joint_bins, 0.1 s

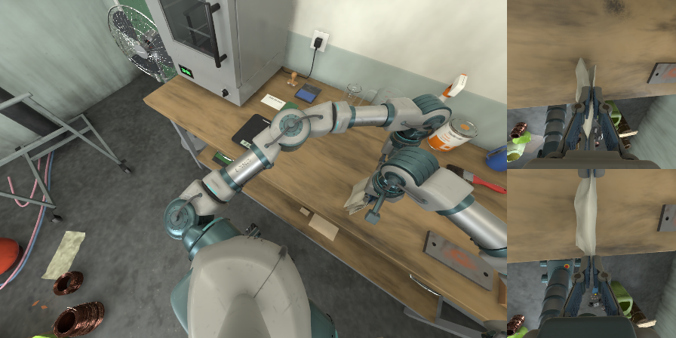R joints 121 32 -93 112 -77 100 -111, 441 -123 1079, 18 -18 -97, 14 -97 20, 3. L joints 115 -6 -99 45 -58 89 59, 568 -110 1079, -5 -21 -98, 13 -97 21, 4. Torso joints 305. Base. Camera 84 40 1589, 34 31 -89, 66 -75 0

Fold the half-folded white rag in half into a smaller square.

129 117 124 127 127 133 134 0 126 146 130 156 127 112 136 0 128 128 128 128
